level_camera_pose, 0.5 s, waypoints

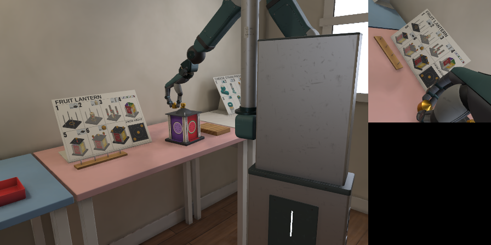R -51 208 1188, 1 100 1, -82 1 57, 17, tips 15 30 124, 21 62 125, 4 63 125. Base. Camera 437, -1 24 97, 100 4 0
R487552547501600501418501557017t500500500i500500500m500500500 B500500500

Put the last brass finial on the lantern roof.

R487552547501600501418501557003t501509498i500494498m500497499 B573503544
